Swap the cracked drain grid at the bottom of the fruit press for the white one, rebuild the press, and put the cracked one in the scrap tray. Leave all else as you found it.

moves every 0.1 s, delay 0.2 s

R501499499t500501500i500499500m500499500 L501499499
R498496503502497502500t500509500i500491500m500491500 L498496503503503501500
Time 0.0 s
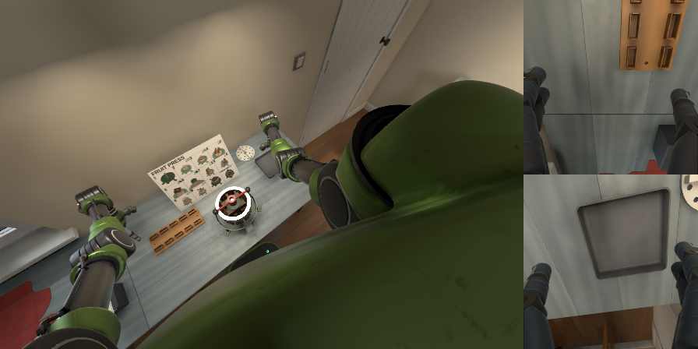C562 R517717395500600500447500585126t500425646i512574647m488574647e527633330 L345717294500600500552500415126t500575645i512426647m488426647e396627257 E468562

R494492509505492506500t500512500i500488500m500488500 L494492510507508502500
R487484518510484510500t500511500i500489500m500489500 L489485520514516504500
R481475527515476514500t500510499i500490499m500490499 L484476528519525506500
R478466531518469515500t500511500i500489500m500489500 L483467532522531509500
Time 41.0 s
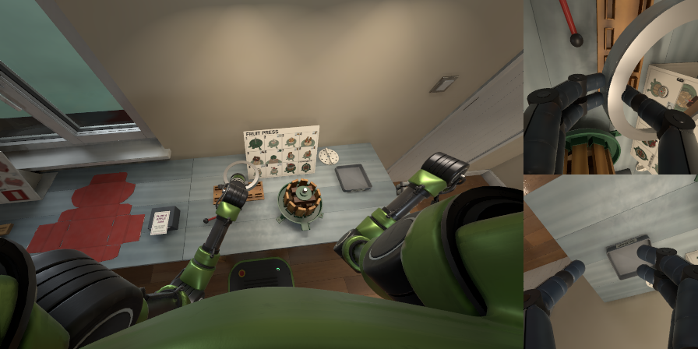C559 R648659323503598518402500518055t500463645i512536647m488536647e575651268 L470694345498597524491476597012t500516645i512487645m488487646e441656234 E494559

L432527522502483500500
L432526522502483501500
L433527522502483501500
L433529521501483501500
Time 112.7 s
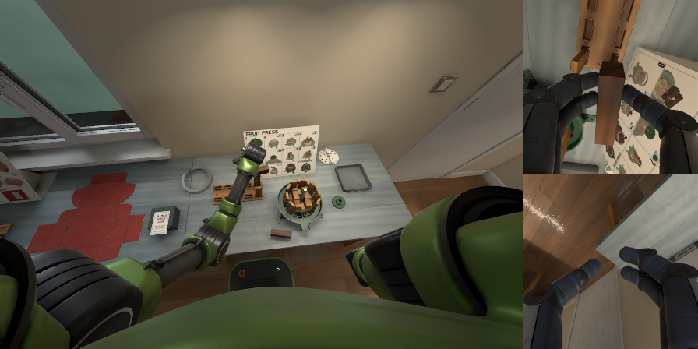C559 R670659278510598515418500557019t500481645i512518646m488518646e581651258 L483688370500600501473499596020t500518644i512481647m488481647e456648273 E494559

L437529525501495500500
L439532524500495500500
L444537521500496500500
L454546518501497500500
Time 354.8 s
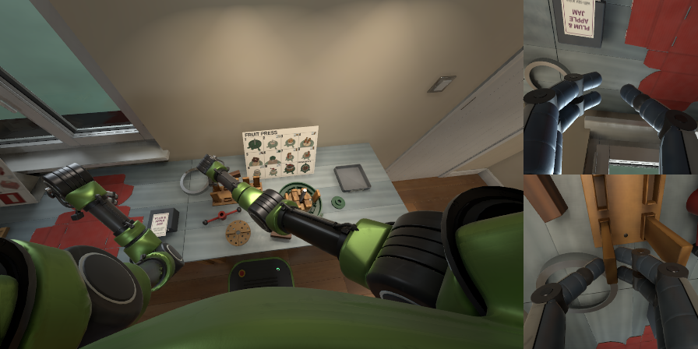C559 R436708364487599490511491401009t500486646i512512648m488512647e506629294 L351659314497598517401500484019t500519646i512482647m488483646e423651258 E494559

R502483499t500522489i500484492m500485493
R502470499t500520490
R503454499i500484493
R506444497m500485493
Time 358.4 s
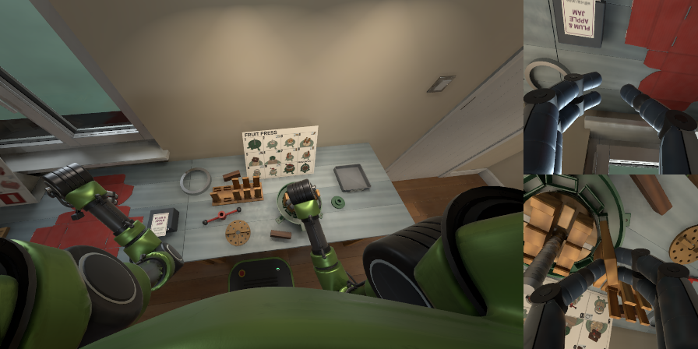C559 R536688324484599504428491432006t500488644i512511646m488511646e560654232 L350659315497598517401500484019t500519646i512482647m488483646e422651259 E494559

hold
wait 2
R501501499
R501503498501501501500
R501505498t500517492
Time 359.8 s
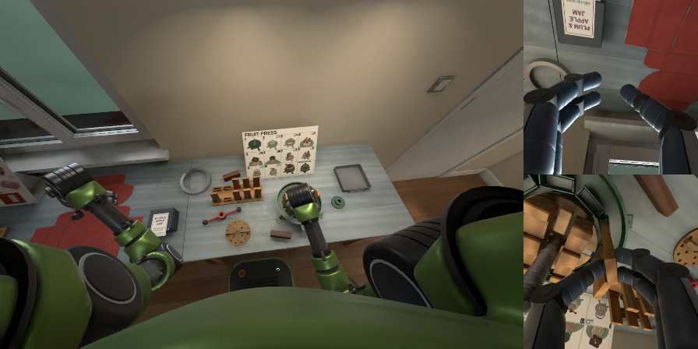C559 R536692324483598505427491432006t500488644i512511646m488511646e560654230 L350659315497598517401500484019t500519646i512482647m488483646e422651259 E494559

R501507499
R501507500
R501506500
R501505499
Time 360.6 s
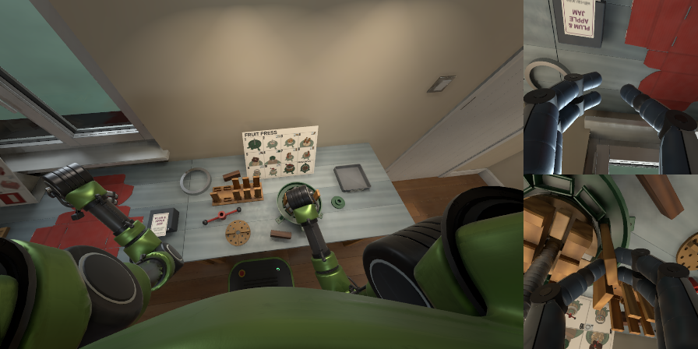C559 R536696324483598505427491432006t500488644i512511646m488511646e561653229 L350659315497598517401500484019t500519646i512482647m488483646e422651259 E494559

R501499499t500509497i500491497m500491497
R501498499t500501500i500499500m500499500
Rt500499500i500502500m500501500
Rt500498500i500503500m500503500
R501498499t500497499i500503499m500504499
R500495499
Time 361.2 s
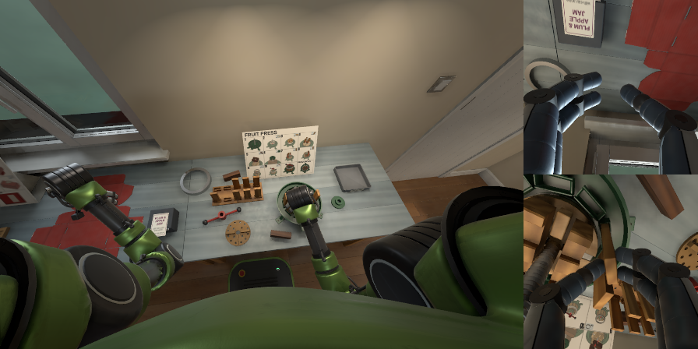C559 R536696324483598505427491432011t500486645i512513647m488513647e561653229 L350659315497598517401500484019t500519646i512482647m488483646e422651259 E494559

R501485499i500503500
R501473500t500498500m500502500
R500458501t500498501
R497448501500499500500t500498501i500502500m500501501
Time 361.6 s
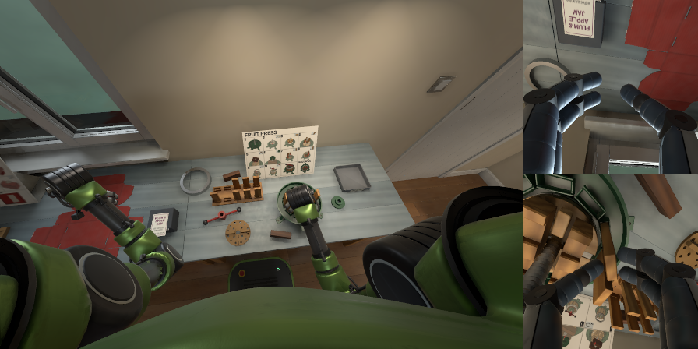C559 R536692324483598505427491432016t500483644i512516646m488516646e560653230 L350659315497598517401500484019t500519646i512482647m488483646e422651259 E494559

R485447503499496500500
R470454507499491499500i500501500
R452470510498486498500
R440486512498483498500
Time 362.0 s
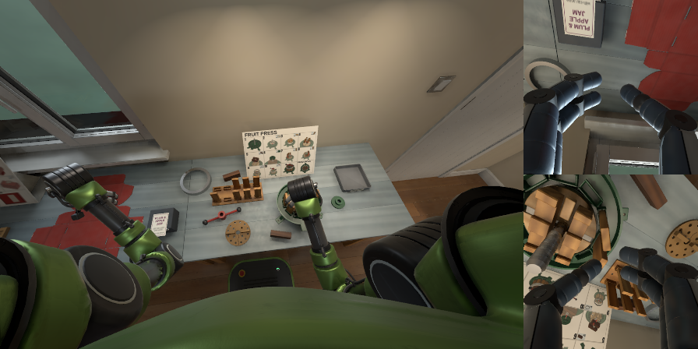C559 R533677326484599504430491430019t500482645i512518646m488518647e558655237 L350659315497598518401500484019t500519646i512482647m488483646e422651259 E494559

R432499513497481498500
R428506514498480498500
R427510514498480498500
R427512514499480498500
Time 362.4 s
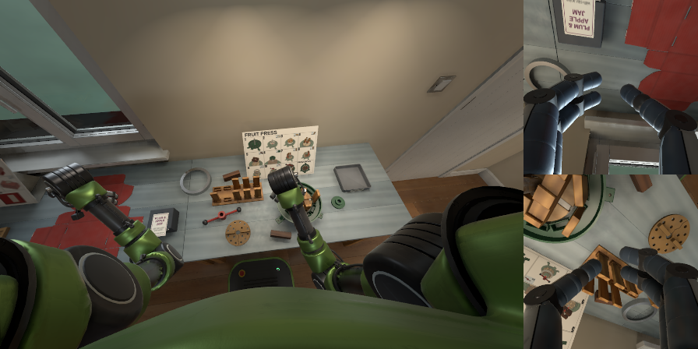C559 R513674330486599499444491418019t500482645i512518646m488518647e553656251 L350659315497598517401500484019t500519646i512482647m488483646e422651259 E494559

R427513514499480498500
R427513514499480498500
R426513514499480498500
R426514515499480498500
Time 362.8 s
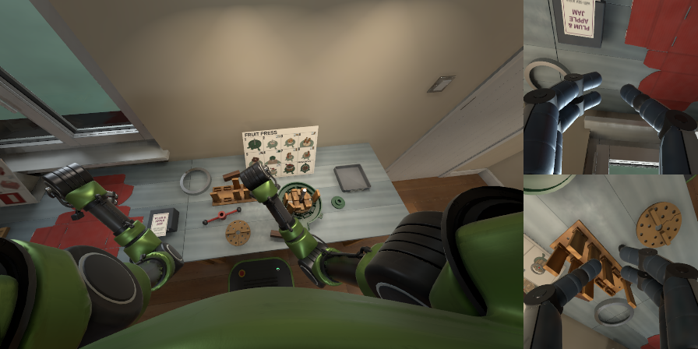C559 R490678335490599495463491408019t500482645i512518646m488518647e543654262 L350659315497598517401500484019t500519646i512482647m488483646e422651259 E494559

R427514515500480498500
R428513515500480498500
R428513515500480498500
R429515515500480498500
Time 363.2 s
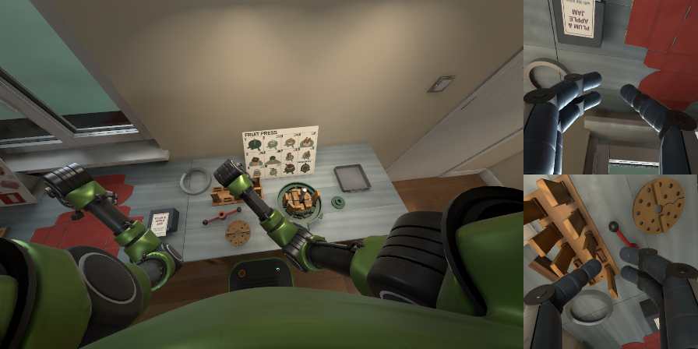C559 R468683339495600492483491402019t500482645i512518646m488518647e529650271 L350659315497598517401500484019t500519646i512482647m488483646e423651259 E494559

R431522514500481499500
R437531512501483499500
R451543509501487500500
R468551505501491500500
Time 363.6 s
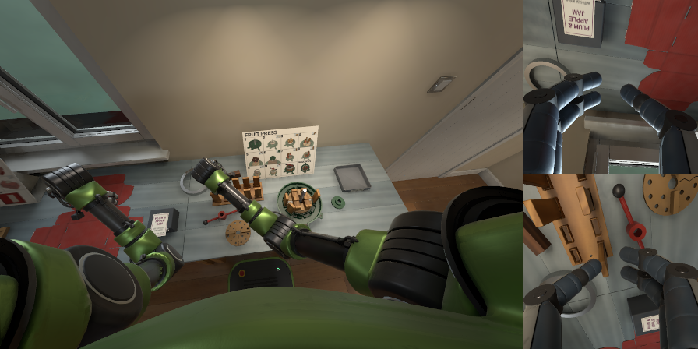C559 R446689344500600491503491400019t500482645i512518646m488518647e515642279 L351659315497598517401500484019t500519646i512482647m488483646e423651259 E494559

R484550502
R495543500
R500529499
hold
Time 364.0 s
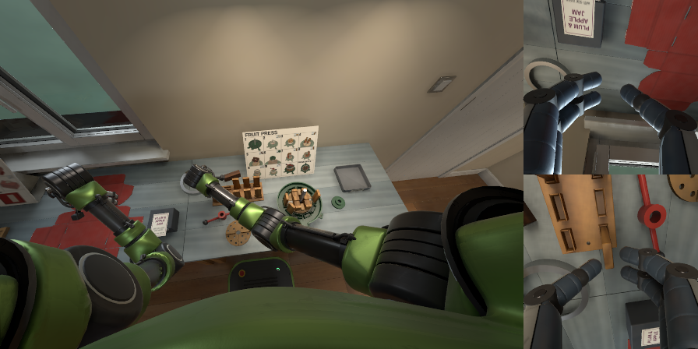C559 R437704346502600491511491401019t500482645i512518646m488518647e508637282 L351659315497598517401500484019t500519646i512482647m488483646e423651258 E494559

hold
hold
hold
hold
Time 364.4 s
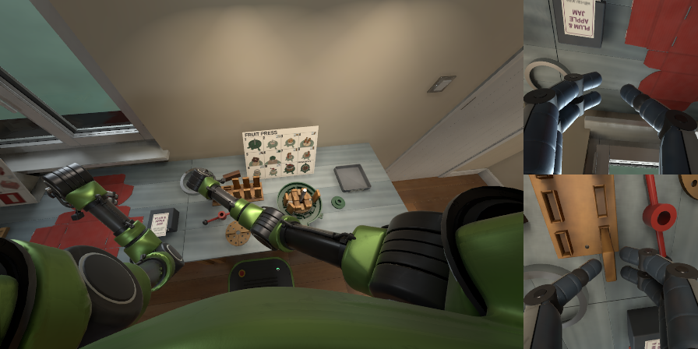C559 R437708345501600491511491401019t500482645i512518646m488518647e508637282 L351659315497598517401500484019t500519646i512482647m488483646e423651259 E494559

R502500500t500503500i500496500m500496500
R502500501t500504500m500495500
Ri500496500m500495500
Rt500504500i500495500m500495500
Rt500504500m500495500
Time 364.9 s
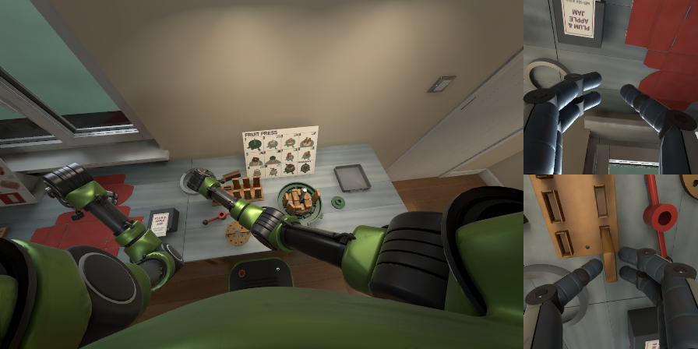C559 R438708346501600491511491401014t500484645i512515646m488514647e508637283 L351659315497598517401500484019t500519646i512482647m488483646e423651259 E494559

Rt500499500i500495500m500499499
R502498499t500503499i500498499m500496499
R502495499t500511495i500492497m500491496
R502485499t500520491i500488494m500485494
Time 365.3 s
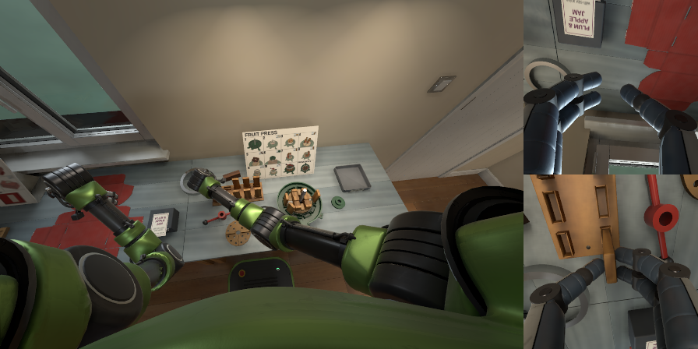C559 R438708346501600492511491401010t500485646i512512647m488512647e508637283 L351659315497598517401500484019t500519646i512482647m488483646e423651259 E494559

R503473499t500521489i500485493m500484493
R505459500t500520490
R508448501500501500500
R516440504500503500500t500518491m500483492
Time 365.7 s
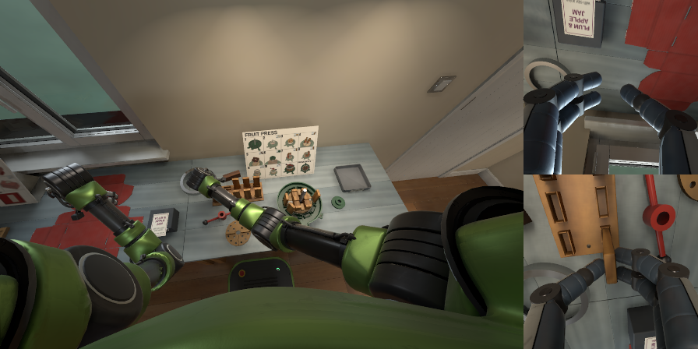C559 R438703346501600492511492401006t500488644i512511646m488511647e509638282 L351659315497598517401500484019t500519646i512482647m488483646e423651258 E494559

R526438507500505500500
R539443511500508500500
R550450514500511500500
R559461517499512500500
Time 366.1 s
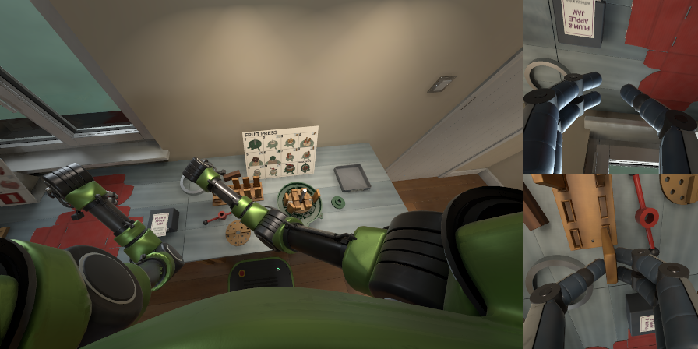C559 R443685348500600492508492401006t500488644i512511646m488511646e513640282 L351659315497598517401500484019t500519646i512482647m488483646e423651259 E494559

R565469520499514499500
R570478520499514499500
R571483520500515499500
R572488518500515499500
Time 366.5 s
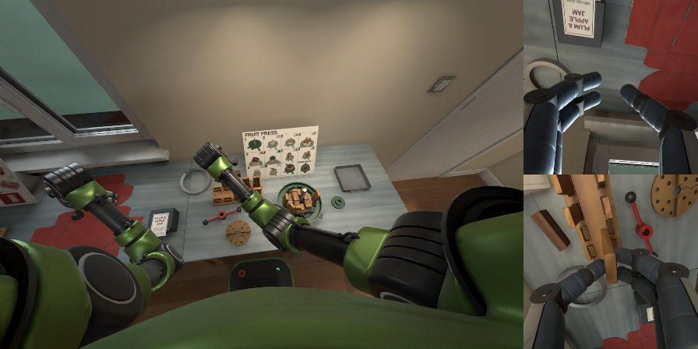C559 R460673353499600492495492400006t500488644i512511646m488511646e520643283 L351659315497598518401500484019t500519646i512482647m488483646e423651259 E494559

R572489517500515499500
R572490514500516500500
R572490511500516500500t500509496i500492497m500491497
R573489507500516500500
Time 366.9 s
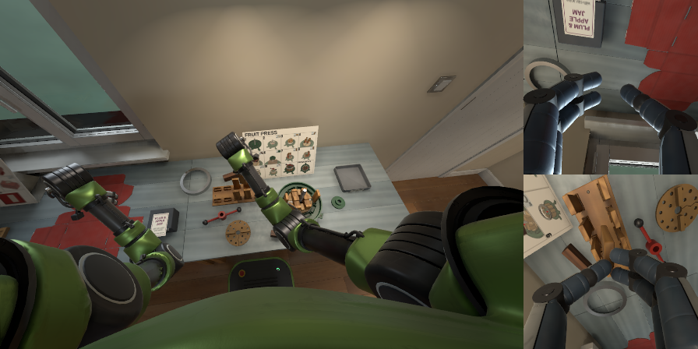C559 R482669359498600492479492403000t500498640i512503643m488503643e529646283 L350659315497598517401500484019t500519646i512482647m488483646e423651258 E494559

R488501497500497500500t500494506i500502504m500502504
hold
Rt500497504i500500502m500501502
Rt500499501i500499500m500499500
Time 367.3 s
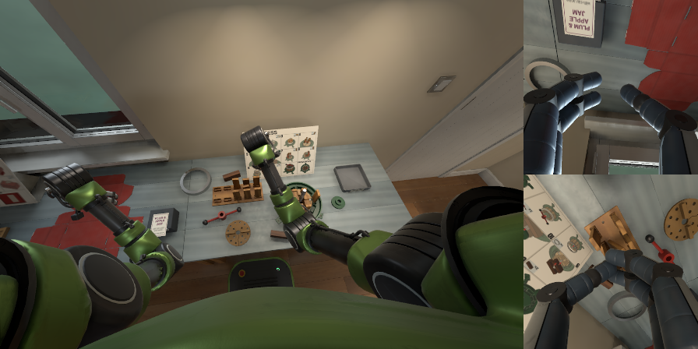C559 R494667361496600492469491405000t500495643i512504645m488504646e531647283 L350658315497598517401500484019t500519646i512482647m488483646e422651258 E494559

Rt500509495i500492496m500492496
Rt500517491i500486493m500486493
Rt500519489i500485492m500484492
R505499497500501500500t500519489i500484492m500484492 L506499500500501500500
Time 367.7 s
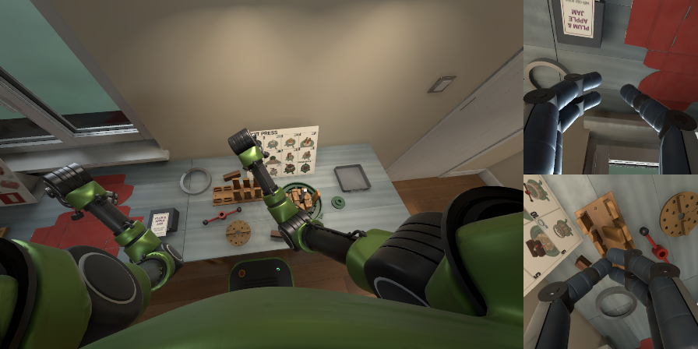C559 R487668360497600492475491404000t500495644i512503646m488503646e531646283 L351659315497598517401500484019t500519646i512482647m488483646e423651258 E494559

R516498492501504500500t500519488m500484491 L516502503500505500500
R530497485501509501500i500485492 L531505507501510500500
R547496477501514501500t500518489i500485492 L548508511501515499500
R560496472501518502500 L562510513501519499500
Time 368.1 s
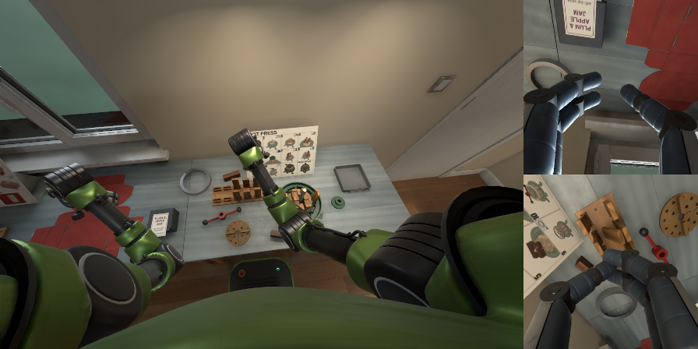C559 R489668359497600492473492404000t500498643i512501645m488501645e532648281 L353659315498598517401500486019t500519646i512482647m488483646e425652257 E494559

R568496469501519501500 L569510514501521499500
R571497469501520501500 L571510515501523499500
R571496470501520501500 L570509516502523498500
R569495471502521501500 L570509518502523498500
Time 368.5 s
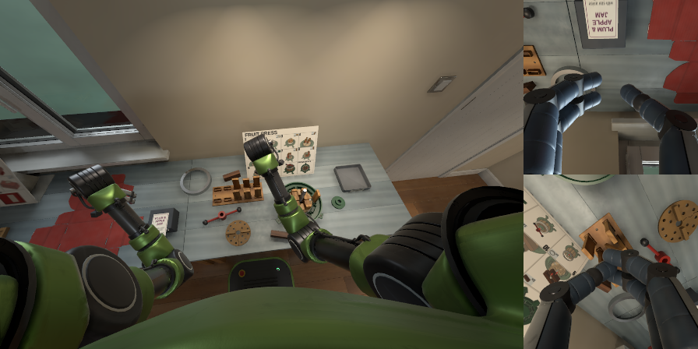C559 R506667351494600495456493410000t500498642i512501645m488500645e541652271 L371662320502598518400501506019t500519646i512482647m488483646e434655251 E494559

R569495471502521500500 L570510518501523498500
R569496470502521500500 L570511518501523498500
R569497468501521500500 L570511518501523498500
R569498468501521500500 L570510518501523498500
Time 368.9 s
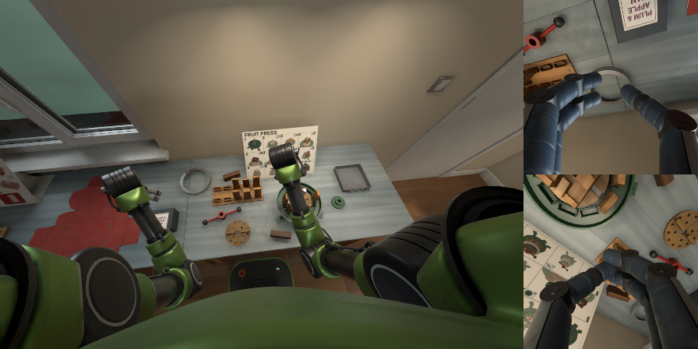C559 R528666342492600499438494422000t500498642i512501645m488500645e549655260 L392665325507598518405502530019t500519646i512482647m488483646e441656244 E494559

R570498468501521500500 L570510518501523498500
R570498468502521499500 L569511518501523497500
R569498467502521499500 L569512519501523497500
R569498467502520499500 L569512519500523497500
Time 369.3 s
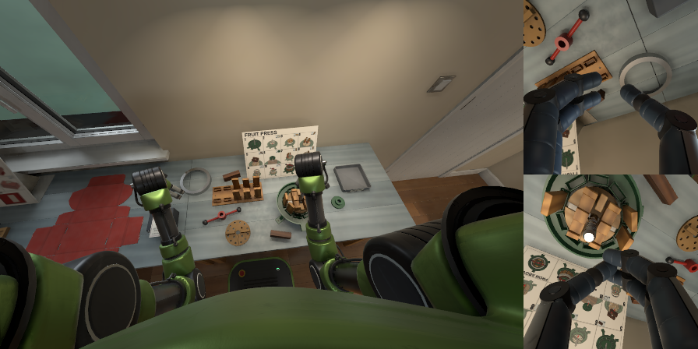C559 R549665333491600502422494438000t500498642i512501645m488500645e553656249 L414669331513598516415503553019t500519646i512482647m488483646e443656240 E494559

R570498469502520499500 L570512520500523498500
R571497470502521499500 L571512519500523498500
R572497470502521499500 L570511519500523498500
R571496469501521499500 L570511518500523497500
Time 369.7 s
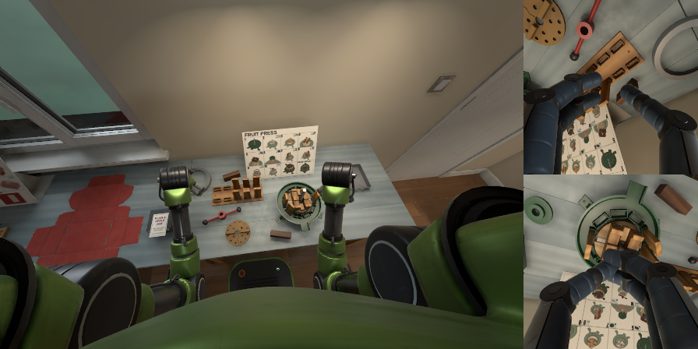C559 R570665324491599506410495456000t500498642i512501645m488500645e552655240 L436673337519598512431504572019t500519646i512482647m488483646e443656241 E494559

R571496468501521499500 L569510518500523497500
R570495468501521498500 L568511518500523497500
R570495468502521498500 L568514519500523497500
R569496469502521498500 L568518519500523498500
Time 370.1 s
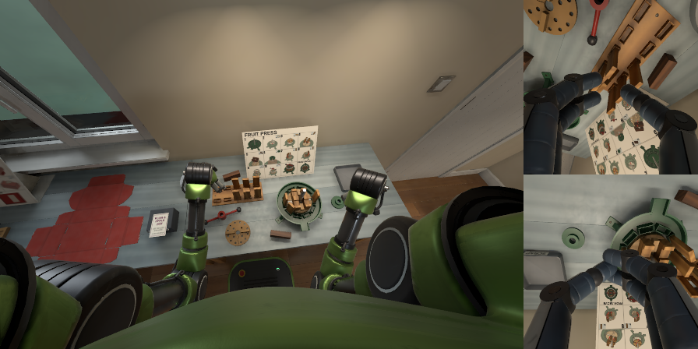C559 R592664314493599510403495478000t500498642i512501645m488500645e548655240 L457676343523597506451506587019t500519646i512482647m488483646e444656247 E494559

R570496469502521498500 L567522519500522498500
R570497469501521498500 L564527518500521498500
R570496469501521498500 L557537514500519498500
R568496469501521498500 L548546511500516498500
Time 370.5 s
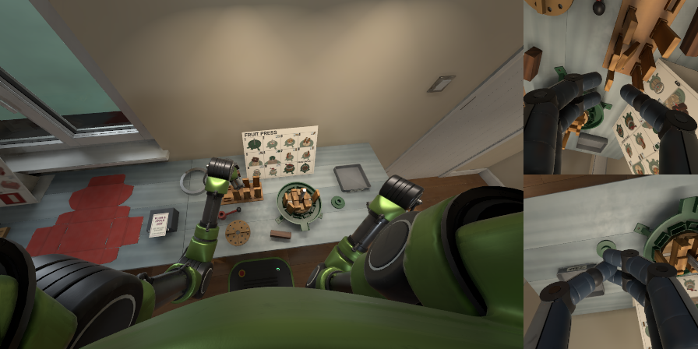C559 R613662305496599513400496500000t500498642i512501645m488500645e550656247 L478682349525597500473507596019t500519646i512482647m488483646e448655254 E494559

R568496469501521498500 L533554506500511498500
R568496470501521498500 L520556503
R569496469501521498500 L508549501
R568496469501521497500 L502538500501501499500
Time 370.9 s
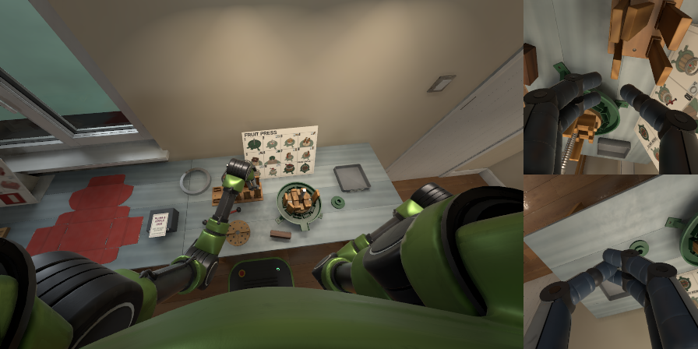C559 R634662295501599515403497522000t500498642i512501645m488500645e559656253 L493696352526596494490509599019t500519646i512482647m488483646e450654257 E494559

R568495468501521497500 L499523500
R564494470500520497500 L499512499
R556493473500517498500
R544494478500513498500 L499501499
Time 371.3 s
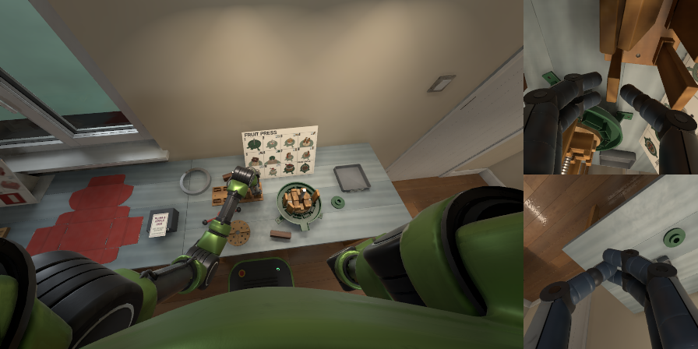C559 R655661286506599516410498543000t500498642i512501645m488500645e572653257 L494708352527596494491508599019t500519646i512482647m488483646e450654257 E494559

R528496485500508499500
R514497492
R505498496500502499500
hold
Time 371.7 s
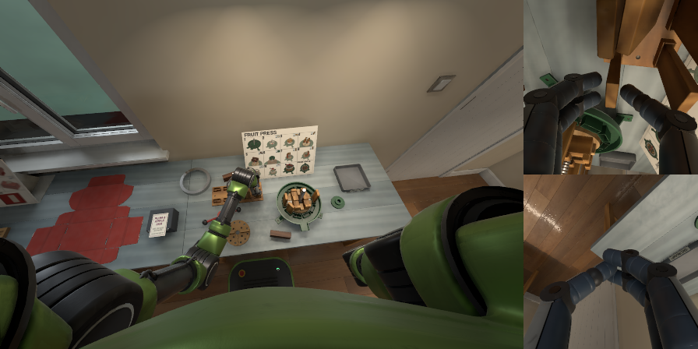C559 R669659280509598515417499555000t500498642i512501645m488500645e580651259 L494709352527596495491508599019t500519646i512482647m488483646e449654257 E494559

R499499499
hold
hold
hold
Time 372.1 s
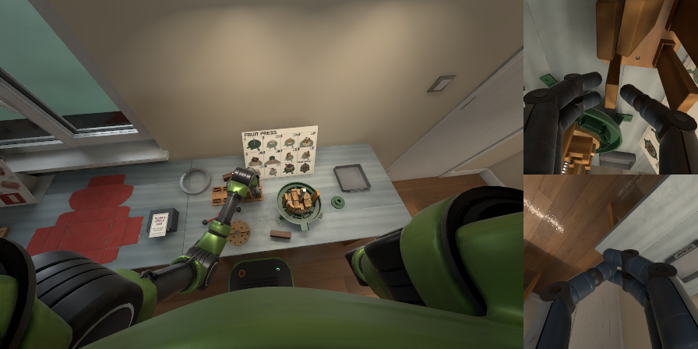C559 R670659279510598515417500556000t500498642i512501645m488500645e581651259 L494709352527596495491508599019t500519646i512482647m488483646e450654257 E494559

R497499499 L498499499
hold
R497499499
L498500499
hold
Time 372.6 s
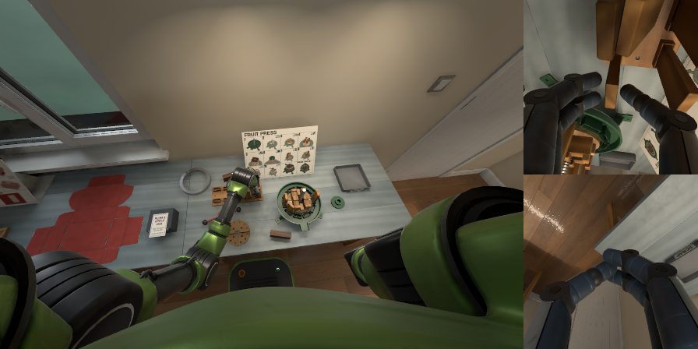C559 R669659280510598515417500556000t500498642i512501645m488500645e580651258 L494709352527596495491508599019t500519646i512482647m488483646e450654257 E494559

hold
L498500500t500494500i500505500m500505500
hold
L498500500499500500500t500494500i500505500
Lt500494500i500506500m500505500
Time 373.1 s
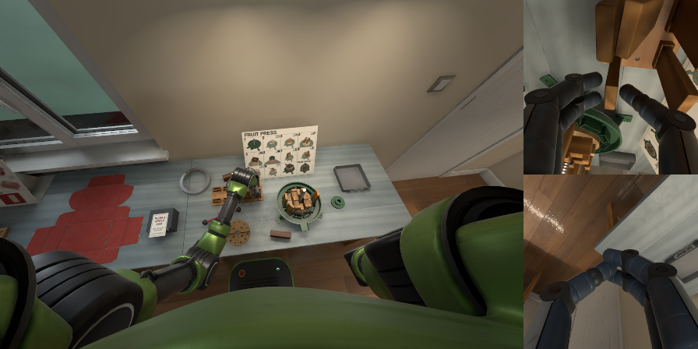C559 R669659280510598515417500556000t500498642i512501645m488500645e580651258 L494709353527596495491508599013t500515646i512485647m488485647e450654257 E494559

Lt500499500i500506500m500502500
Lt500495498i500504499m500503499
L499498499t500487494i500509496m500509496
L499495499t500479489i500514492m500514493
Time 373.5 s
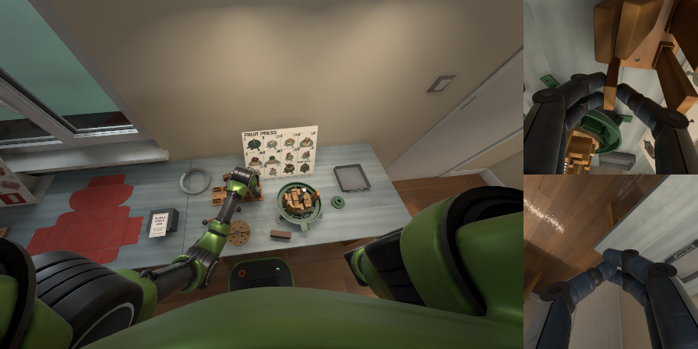C559 R669659280510598515417500556000t500498642i512501645m488500645e580651258 L493709353527596494491509599009t500514646i512488648m488487647e450654258 E494559

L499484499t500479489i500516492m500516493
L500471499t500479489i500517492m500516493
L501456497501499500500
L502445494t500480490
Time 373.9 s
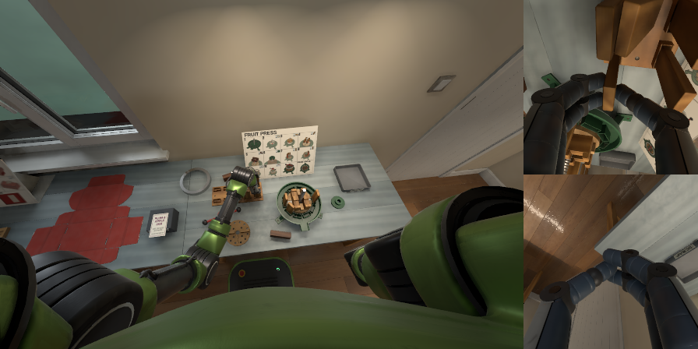C559 R669659280510598515417500556000t500498642i512501645m488500645e580651258 L493705353527596494491509599006t500511645i512488646m488488646e450654257 E494559

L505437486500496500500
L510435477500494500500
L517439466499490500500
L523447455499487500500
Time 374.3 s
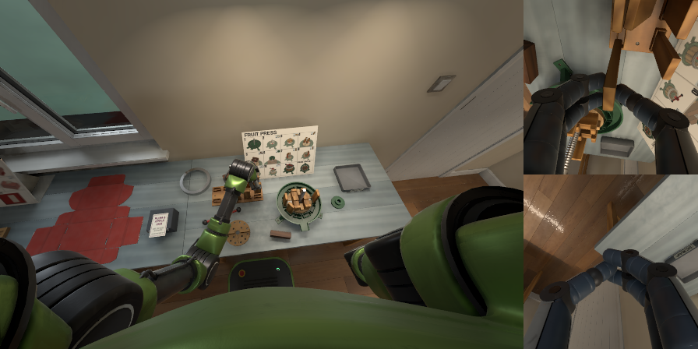C559 R669659279510598515417500556000t500498642i512501645m488500645e580651258 L495688350527596496488508599006t500511645i512488646m488488646e450654257 E494559

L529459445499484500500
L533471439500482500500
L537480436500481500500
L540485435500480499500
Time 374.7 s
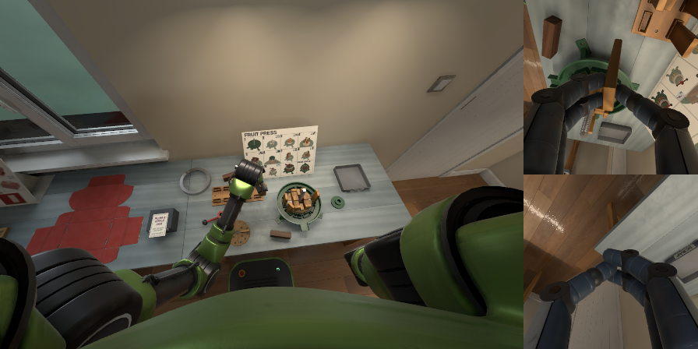C559 R669659280510598515417500556000t500498642i512501645m488500645e580651258 L503673335527596500473508596006t500511645i512488646m488488646e451655252 E494559

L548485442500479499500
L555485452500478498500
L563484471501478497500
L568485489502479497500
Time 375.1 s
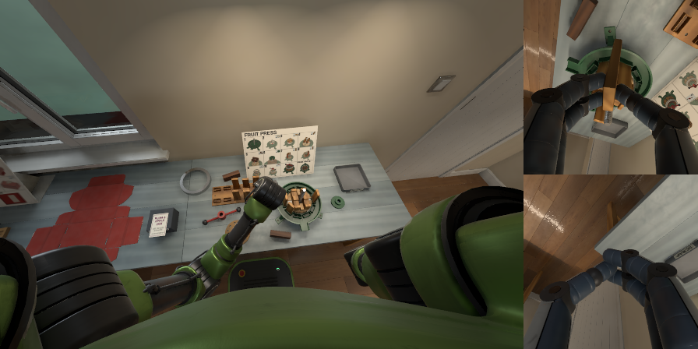C559 R669659280510598515417500556000t500498642i512501645m488500645e580651259 L517668317527596506453508588006t500511645i512488646m488488646e453655249 E494559

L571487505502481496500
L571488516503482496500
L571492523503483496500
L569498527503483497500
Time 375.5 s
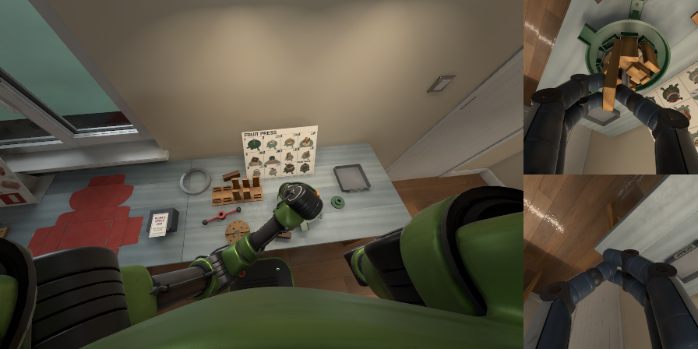C559 R669659280510598515417500556000t500498642i512501645m488500645e580651259 L539664316528595514435508576006t500511645i512488646m488488646e469651255 E494559

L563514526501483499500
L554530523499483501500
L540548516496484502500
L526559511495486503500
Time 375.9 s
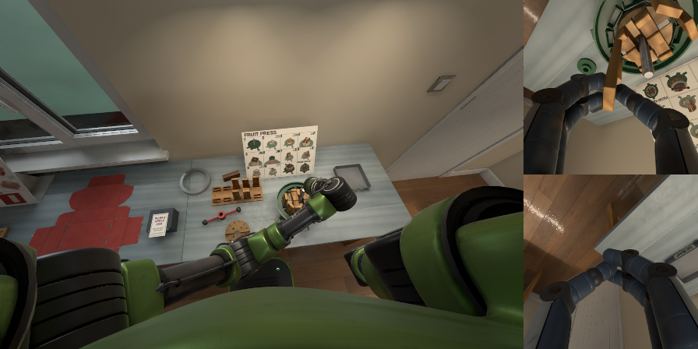C559 R669659280510598515417500556000t500498642i512501645m488500645e580651259 L559667325526594521422507562006t500511645i512488646m488488646e486641263 E494559

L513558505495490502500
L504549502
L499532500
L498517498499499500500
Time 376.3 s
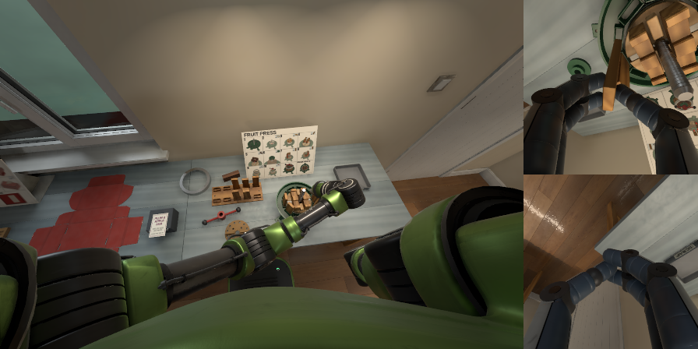C559 R669659280510598515417500556000t500498642i512501645m488500645e579651258 L566684328520596519415508552006t500511645i512488646m488488646e493636267 E494559

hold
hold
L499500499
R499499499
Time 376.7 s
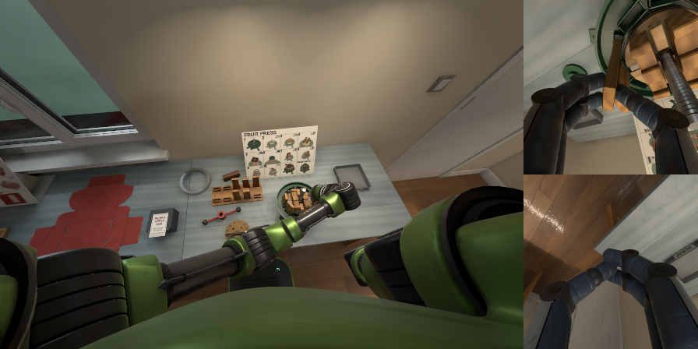C559 R669659280510598515417500556000t500498642i512501645m488500645e580651259 L566689328520596519414508551006t500511645i512488646m488488646e494636267 E494559

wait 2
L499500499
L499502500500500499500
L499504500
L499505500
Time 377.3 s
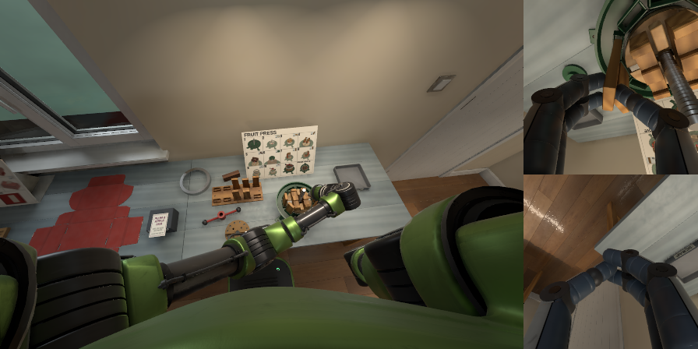C559 R669659280510598515417500556000t500498642i512501645m488500645e580651258 L566689328520596518414508551006t500511645i512488646m488488646e493636267 E494559

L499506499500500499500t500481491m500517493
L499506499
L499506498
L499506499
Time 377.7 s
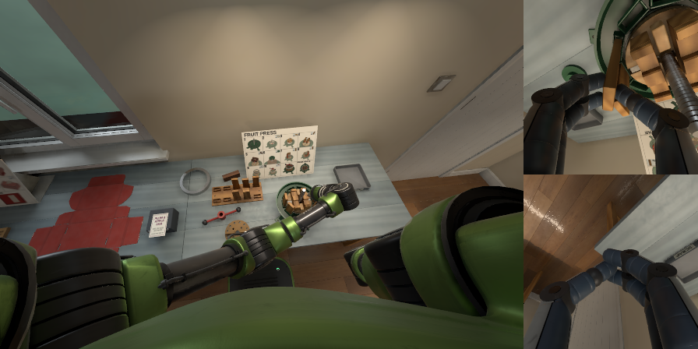C559 R669659280510598515417500556000t500498642i512501645m488500645e580651258 L566691328521596518414509551006t500511645i512488646m488488646e493636267 E494559

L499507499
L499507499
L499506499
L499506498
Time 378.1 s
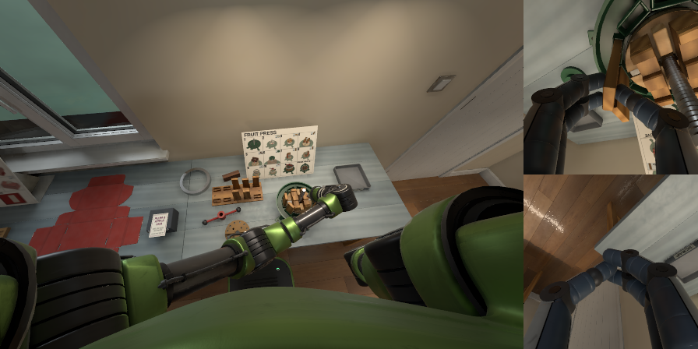C559 R669659280510598515417500556000t500498642i512501645m488500645e580651258 L566694328521596518414509551006t500511645i512488646m488488646e493636267 E494559

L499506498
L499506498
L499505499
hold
